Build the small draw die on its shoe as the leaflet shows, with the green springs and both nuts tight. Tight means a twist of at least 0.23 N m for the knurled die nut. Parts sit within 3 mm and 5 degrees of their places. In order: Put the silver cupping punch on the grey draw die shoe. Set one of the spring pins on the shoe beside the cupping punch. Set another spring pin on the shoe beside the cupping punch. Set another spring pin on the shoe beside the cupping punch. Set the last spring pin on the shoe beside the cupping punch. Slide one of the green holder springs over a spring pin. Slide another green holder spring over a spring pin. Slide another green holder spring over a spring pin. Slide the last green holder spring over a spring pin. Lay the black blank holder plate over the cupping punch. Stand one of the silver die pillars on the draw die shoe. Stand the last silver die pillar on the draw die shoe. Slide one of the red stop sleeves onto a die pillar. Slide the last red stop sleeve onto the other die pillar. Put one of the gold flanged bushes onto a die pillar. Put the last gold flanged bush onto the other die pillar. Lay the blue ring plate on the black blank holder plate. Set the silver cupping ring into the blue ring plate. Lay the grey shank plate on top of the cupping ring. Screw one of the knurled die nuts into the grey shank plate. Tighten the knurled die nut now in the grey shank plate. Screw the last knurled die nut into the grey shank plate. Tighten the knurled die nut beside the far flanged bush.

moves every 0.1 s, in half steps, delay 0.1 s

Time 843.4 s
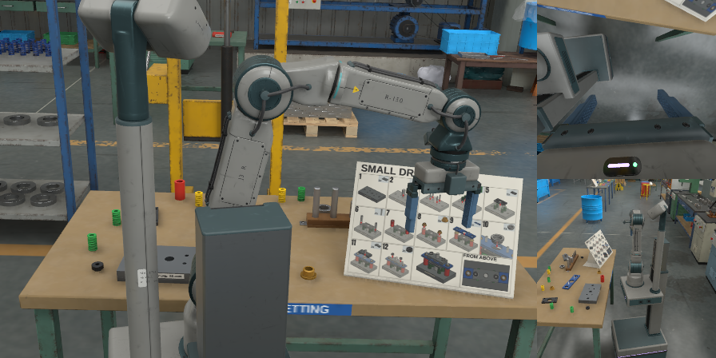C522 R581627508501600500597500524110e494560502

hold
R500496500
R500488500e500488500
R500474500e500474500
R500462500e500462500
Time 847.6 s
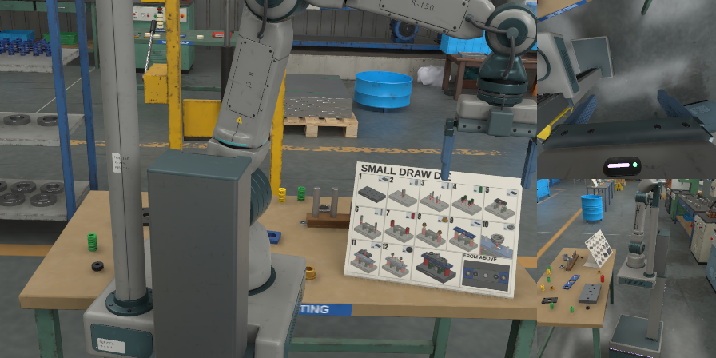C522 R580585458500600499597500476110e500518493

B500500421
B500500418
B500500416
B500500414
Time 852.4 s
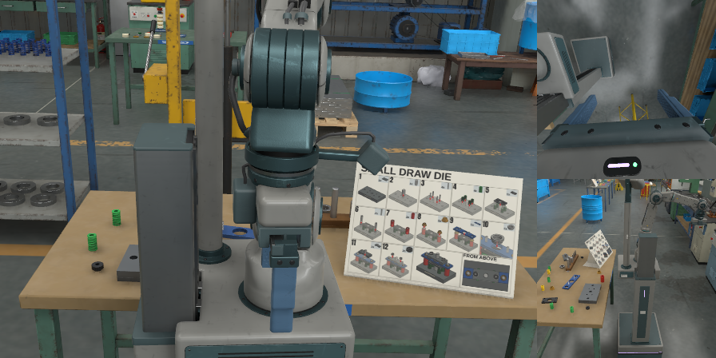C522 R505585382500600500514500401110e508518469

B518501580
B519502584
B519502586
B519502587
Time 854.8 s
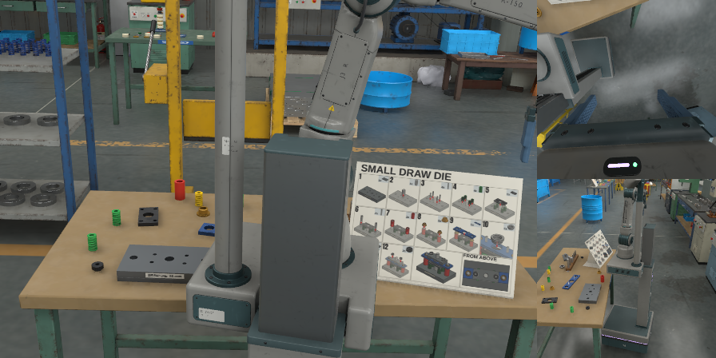C522 R623585490500600499598500483110e541518519

R500500498 B503501517
R500500498 B502501511
hold
R500500498
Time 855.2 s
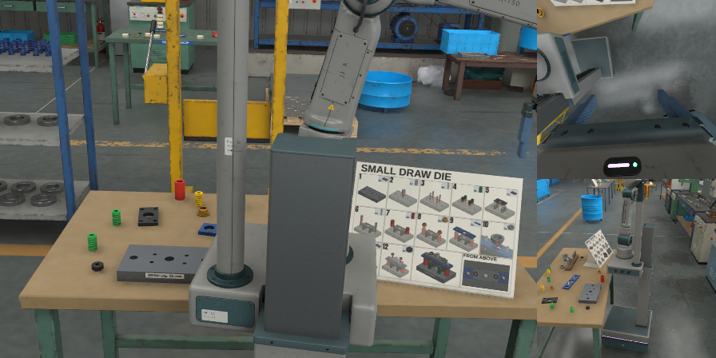C522 R623585494500600499599500486110e541518521

hold
hold
R499506508502490500500 B500500500
R496514518504480500500
R497522528506468499500
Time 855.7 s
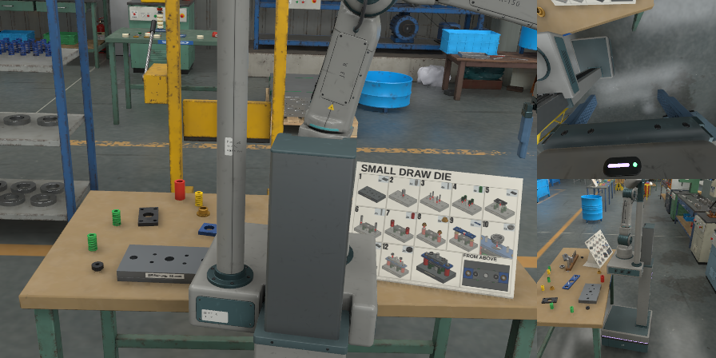C522 R623586495500600500600500490110e540518521

R501526532506456499500
R507530533508446501500
R510534537510442503500
R510538537510440503500
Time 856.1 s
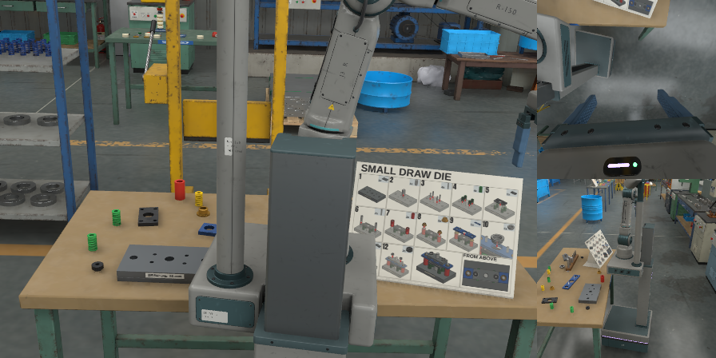C522 R624592502499600506597500524110e543518521

R508540537510440503500
R502540544511440505500
R497542549511442507500
R489546559511444511500
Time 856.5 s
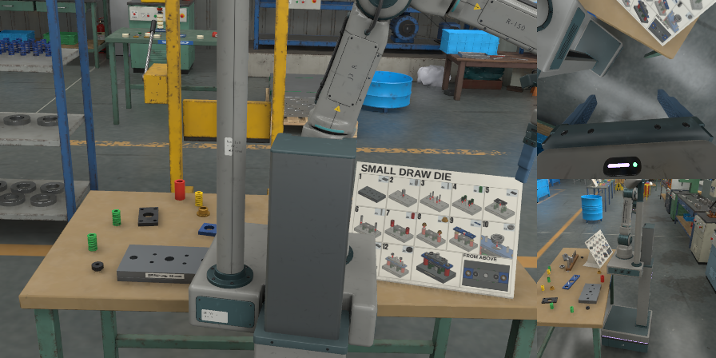C522 R626599509493599511581499559110e547519520

R480552568511448513500
R469560579513460515500
R460564586514478519500
R450556587514500519500
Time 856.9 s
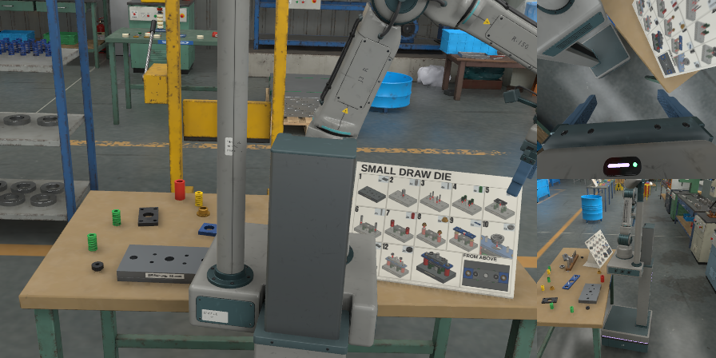C522 R621612525477596515552499585110e555521521

R443544582512520517500
R438530572511536515500
R442518562511544513500
R453512551511544511500
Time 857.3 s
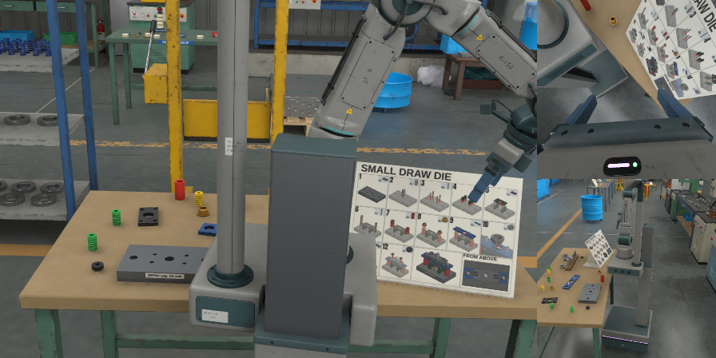C522 R611621540469592526563499578110e554521523

R464510544511538507500
R475510536509530505500
R483510532506524503500
R490510523
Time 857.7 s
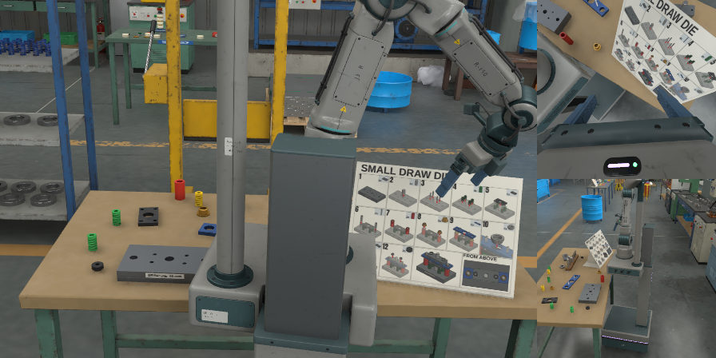C522 R602624550474587541583499556110e547519524

R493508515
hold
R498502502
hold
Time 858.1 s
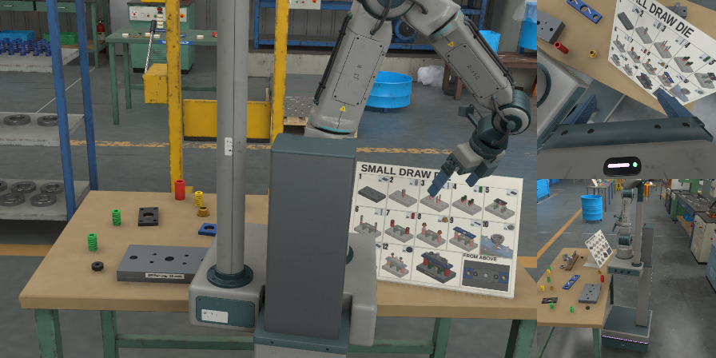C522 R600625553475587543585499553110e547519525

hold
R496508520498502500460
R494516545496502498460
R495522579494500497460
R500522604491500495477e520506518
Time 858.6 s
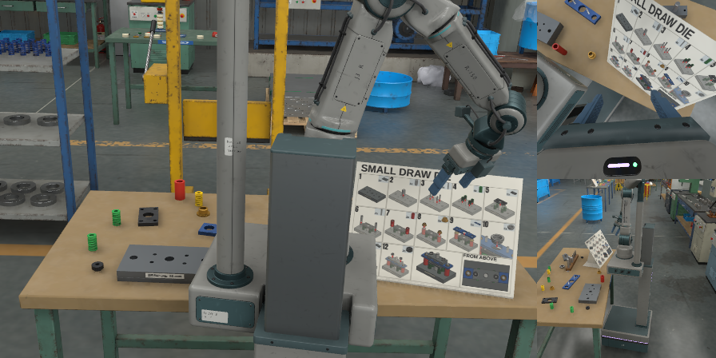C522 R600627558475587542585499552071e548519526

R511516621489504493500e528508523
R520506629487506493500
R518496631487508493500
R510492632489510491500
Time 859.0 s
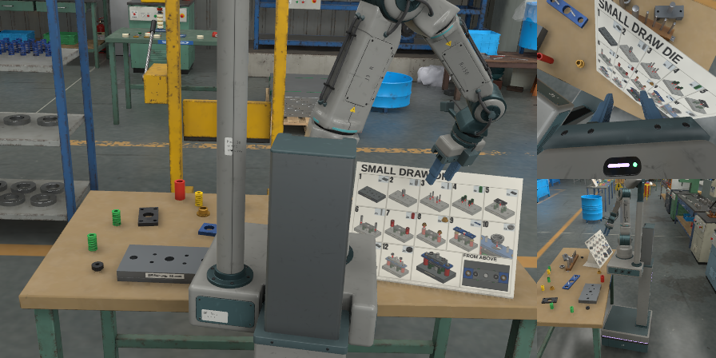C522 R601630582480591535586500551048e554521531

R494488631489512491500
R478488629487516493500
R466492628487520493500
R459502624487524495500
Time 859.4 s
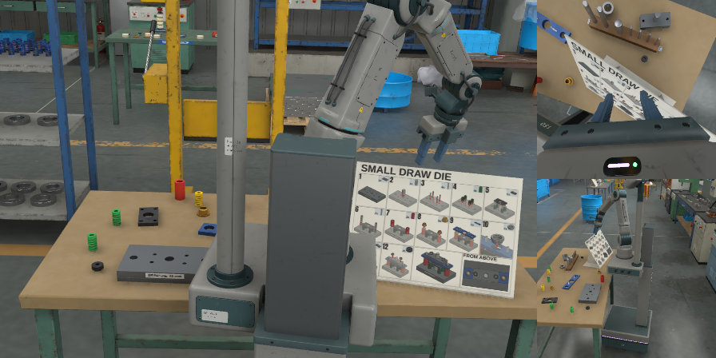C522 R600628609487595528590500543048e557523542

R457522615487528495500
R454544605487532495500
R450564591488536497500
R449578581488540497500
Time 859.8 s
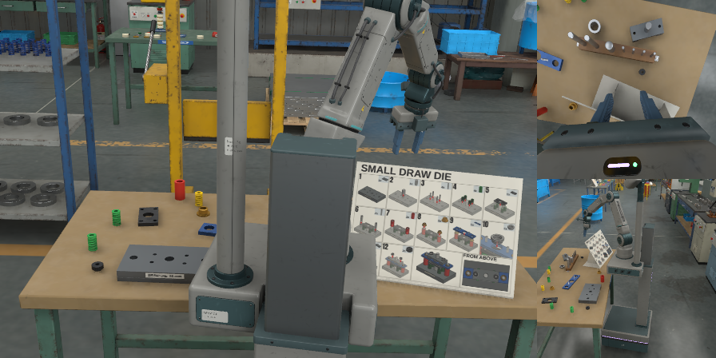C522 R589634637496598519598500522048e557530564

R451588575488544497500
R451592573486546499500
R452590569486546501500
R456588562488544501500
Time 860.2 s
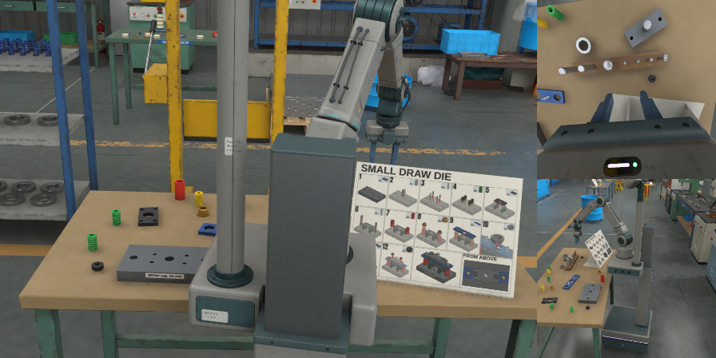C522 R580650651501599510600500494048e554539581

R461580552490540501500
R466574541492536503500
R474560527494530503500
R483548514496522502500
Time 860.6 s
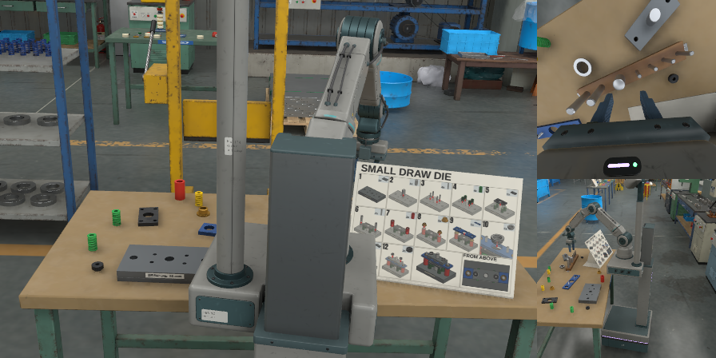C522 R570669663501600501593499463048e549556600

R491532507
R496522500500504500500
R500510500
hold
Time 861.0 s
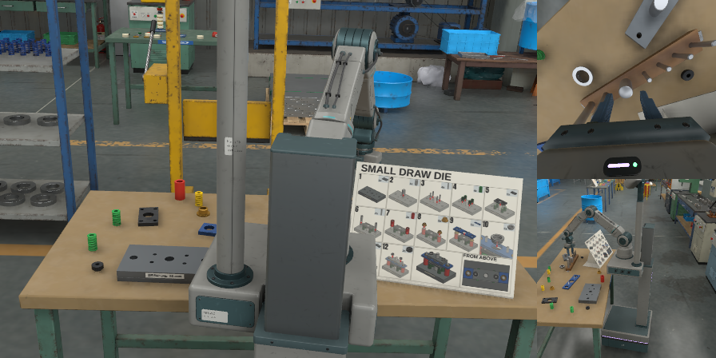C522 R568675665500600499590499456048e548559603

R500500500
hold
R500502500
R496512498
R494526497
R493538495
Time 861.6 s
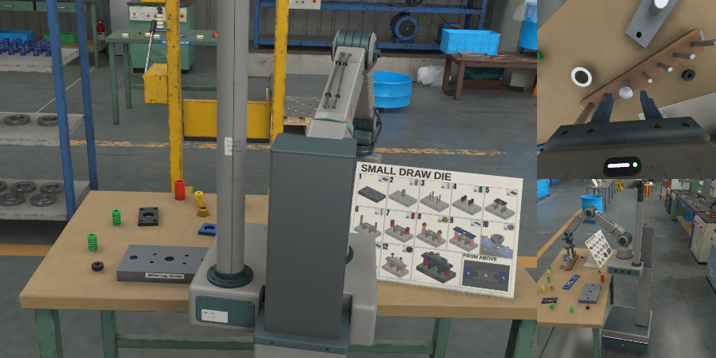C522 R568677665500600499590499456048e548561604

R496542496
R498542498
R500536498
R500530498
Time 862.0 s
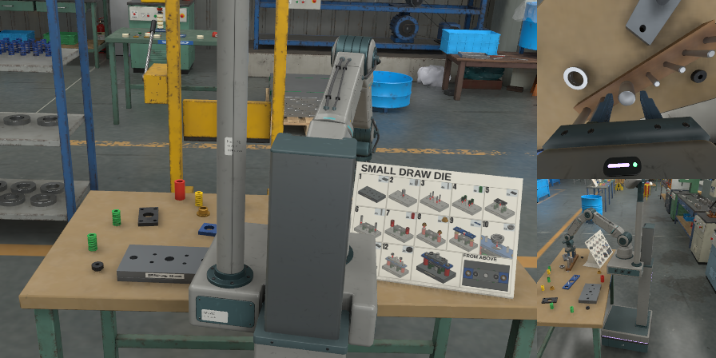C522 R567686664500600499590499456048e549566607

R500524498
R498516500
R498510500
hold
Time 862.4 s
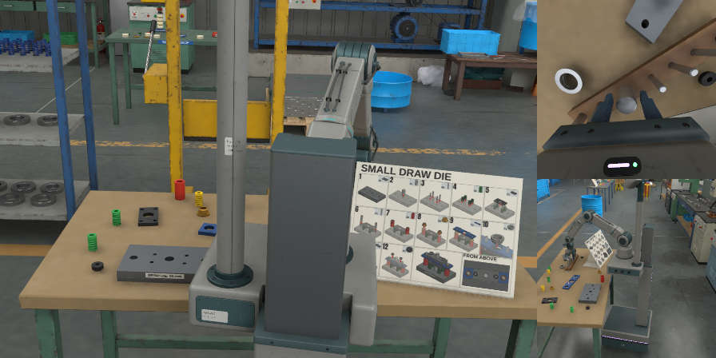C522 R567690664500600499590499456048e549568608

hold
R500498500500498500460
R500498500500498500460
R500500500500500500469
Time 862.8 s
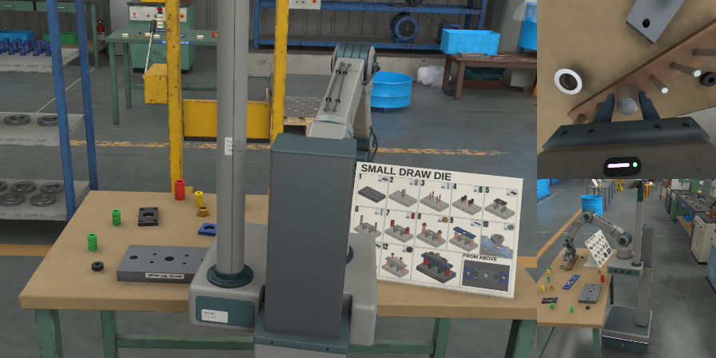C522 R567691664501600499590499456031e549568608

hold
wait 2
R500492500
R500482498
R498466498
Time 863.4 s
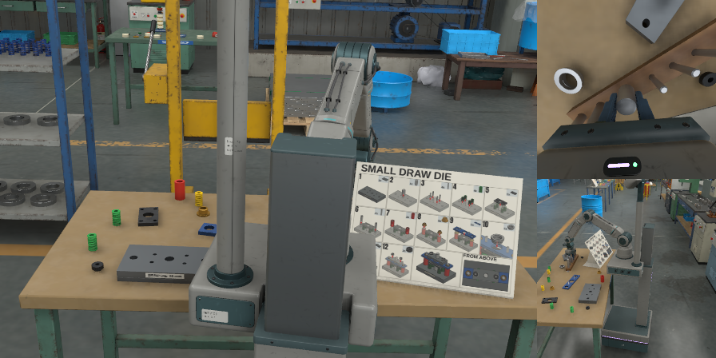C522 R567689664501600499590499456031e549567607

R498456498
R500458498
R500472500
R502486500
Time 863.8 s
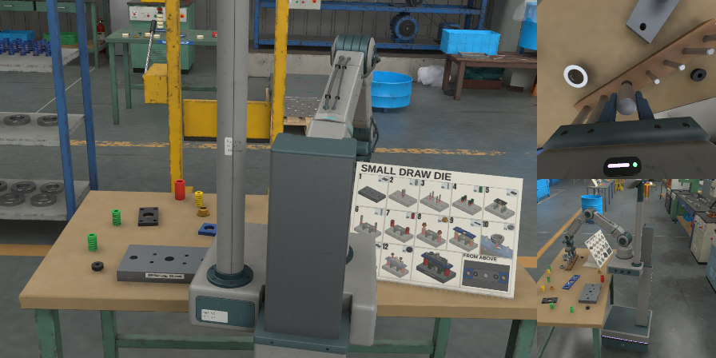C522 R566683663501600499590499456031e548563605

hold
hold
hold
R494476497500496500500
R487452491500490500500
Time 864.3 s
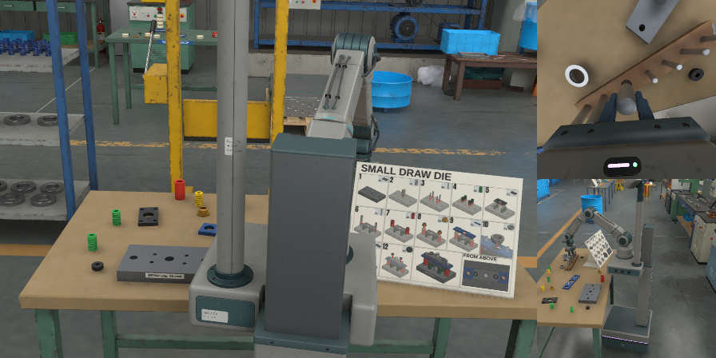C522 R567682663501600499590499456031e548561604

R476424482500484500500
R467410473500478500500
R458416464500476500500
R450436455500478500500
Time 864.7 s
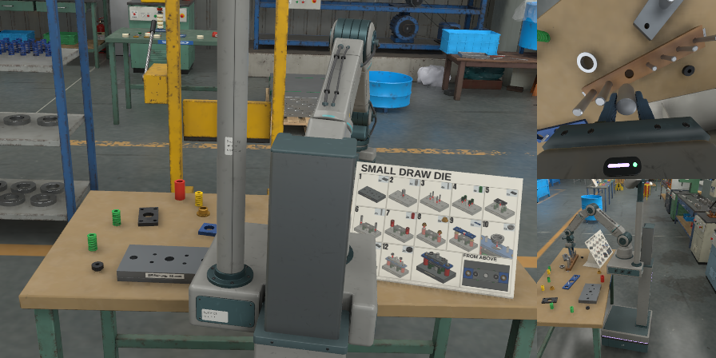C522 R561666659501600500595499468031e544548595

R436464444500476502500
R423486431500474502500
R409508424500472500500
R397518427500470500500
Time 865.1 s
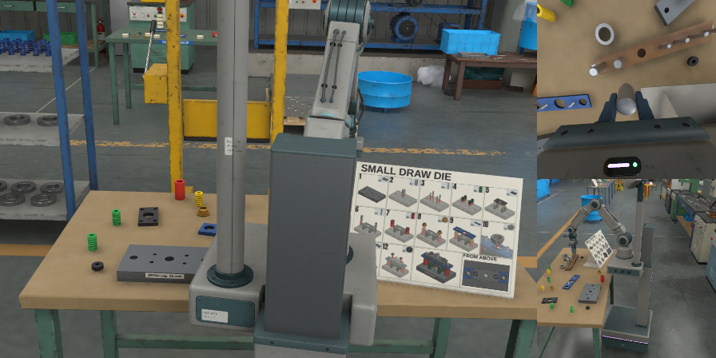C522 R549660648500600500599500483031e540540588

R385520432498468500500
R382516437498468500500
R380514441500468500500
R378516443500468500500
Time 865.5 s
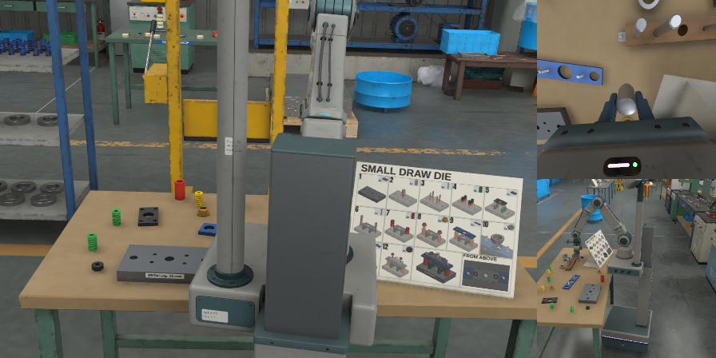C522 R526664633501600500600499506031e529535583

R378518445500468500500
R376522445500468500500
R378522443500466502500
R380522439500466502500
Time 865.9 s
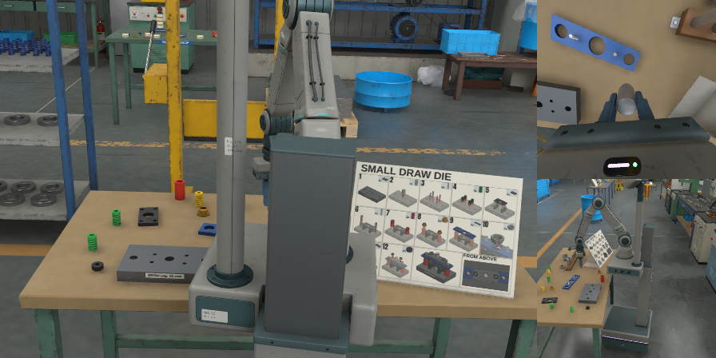C522 R498669620501600500595499533031e512534582

R384516439500466500500
R388510440500466500500
R386506440500468500500
R384504441500468502500
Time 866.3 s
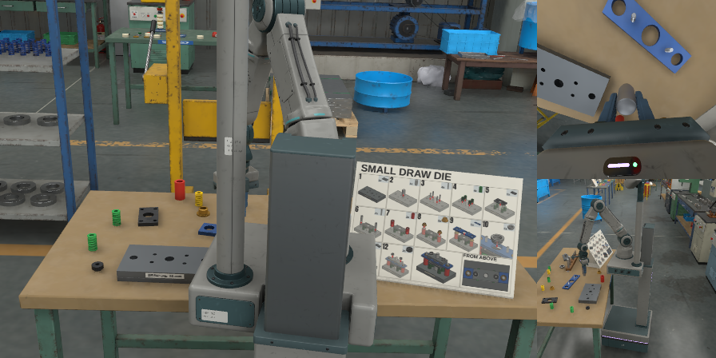C522 R473673607501600501583499555031e496536578

R384502443500468502500
R390502446500468500500
R405506455500472500500
R422514463500478502500
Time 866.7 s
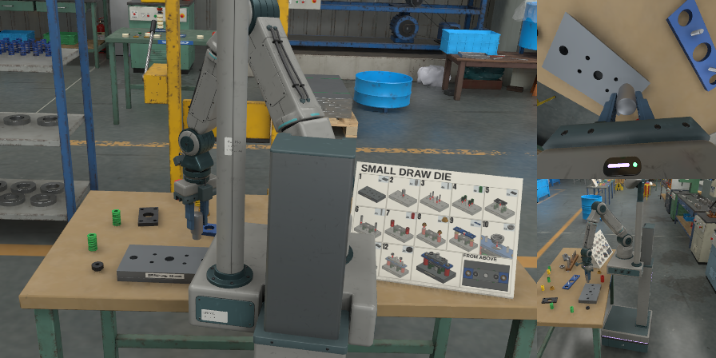C522 R452674596500600501570499571031e486538575

R445526473500482502500
R462530481500486500500
R481526490
R491518495
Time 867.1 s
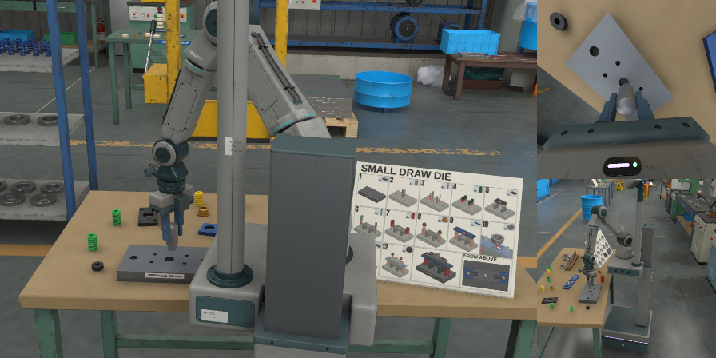C522 R439680590500600501559499581031e475544574

R500508498500500502500
hold
hold
hold
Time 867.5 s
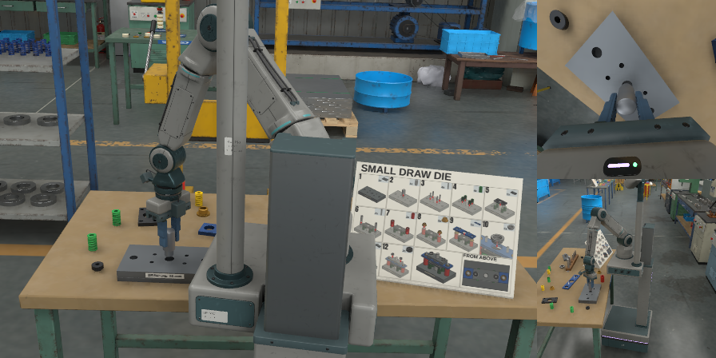C522 R438682589499600501559500581031e474545574

R500504500
R498510502
R498514502
R498512502
